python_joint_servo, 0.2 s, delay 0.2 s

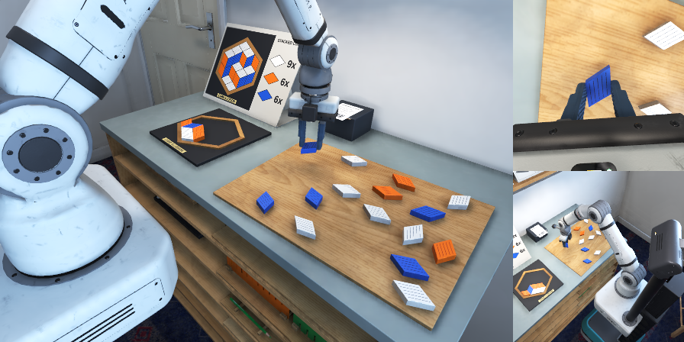R joints -2 43 99 0 38 -23, 619 22 77, 0 0 -100, 43 -90 1, 33. Torso joints 530. Base. Camera 35 -431 466, 55 63 -54, 74 -67 -2
arm.servo_j([-0.041, 0.749, 1.725, -0.007, 0.665, -0.399])
arm.gripper.move(0.033)
torso.move(0.530)
base.move(0.000, 0.000, 0.000)

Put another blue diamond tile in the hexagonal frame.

arm.servo_j([-0.203, 0.701, 1.820, -0.004, 0.620, -0.105])
arm.gripper.move(0.030)
